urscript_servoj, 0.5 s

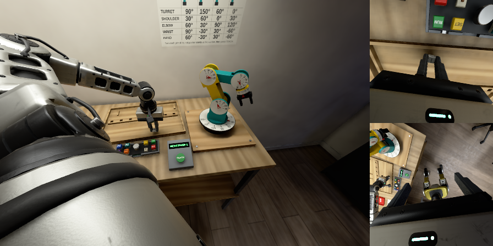R joints 156 -5 -140 47 -12 111 -146, 402 -40 536, 0 0 -100, 0 -100 0, 110. L joints 16 100 -46 111 89 -58 -117, 295 472 40, 0 0 -100, -74 67 0, 17. Torso joints 465. Base. Head 45 43. Camera 99 59 483, 52 52 -68, 71 -71 0
servoj([2.7295, -0.0862, -2.4511, 0.8203, -0.2095, 1.9380, -2.5468]) # right
rq_move(0) # right
servoj([0.2827, 1.7484, -0.8111, 1.9324, 1.5485, -1.0193, -2.0369]) # left
rq_move(215) # left
set_torso([0.465])
set_base([0.000, 0.000, 0.0000])
set_head([0.7845, 0.7511])

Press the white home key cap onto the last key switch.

servoj([2.7300, -0.0856, -2.4511, 0.8213, -0.2095, 1.9376, -2.5468]) # right
servoj([0.3147, 1.9260, -0.8619, 2.1243, 1.6075, -0.9543, -1.3849]) # left
rq_move(234) # left
